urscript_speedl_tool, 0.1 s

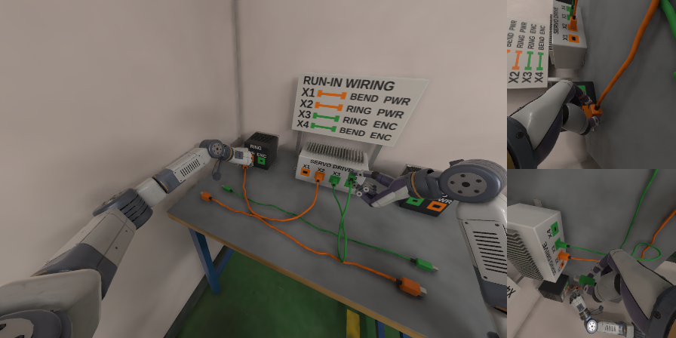R 302 320 393, -56 11 82, 4 99 -10, 5, tips 17 32 125, 16 59 126, 6 45 63, -10 43 56, -22 42 51. L -40 461 665, 6 75 66, -100 4 5, 8, tips 15 -31 124, 15 -63 125, 7 -45 63, -10 -43 56, -22 -41 51. Base. Head 16 36. Camera 497, 0 59 81, 100 0 0

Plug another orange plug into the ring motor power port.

speedl(in_tool([0.000, 0.000, 0.000, 0.00, 0.00, 0.00]), a=5) # right
rq_move(255) # right
set_thumb([-0.009, 0.000, 0.000]) # right
set_index([0.000, 0.000, 0.000]) # right
set_middle([0.000, 0.000, 0.000]) # right
set_ring([0.000, 0.000, 0.000]) # right
set_little([0.000, 0.000, 0.000]) # right
speedl(in_tool([-0.003, 0.006, -0.045, -0.29, -0.10, 0.46]), a=5) # left
rq_move(255) # left
set_thumb([0.000, 0.000, 0.000]) # left
set_index([0.000, 0.000, 0.000]) # left
set_middle([0.000, 0.000, 0.000]) # left
set_ring([0.000, 0.000, 0.000]) # left
set_little([0.000, 0.000, 0.000]) # left
set_base([0.000, 0.000, 0.00])
set_head([0.00, 0.00])
